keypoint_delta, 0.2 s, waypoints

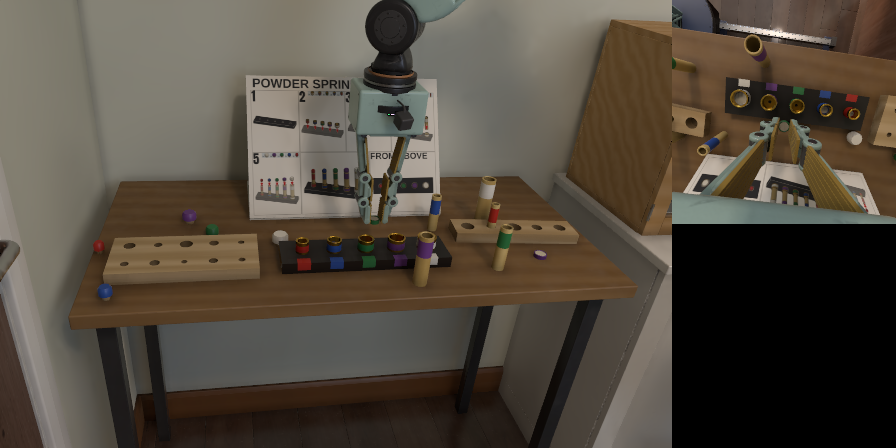R 105 482 938, 0 100 1, -99 0 -17, 20. Base. Camera 1368, 3 48 87, 100 -6 0

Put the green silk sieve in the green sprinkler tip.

R488493470480499494520499500 B500500500
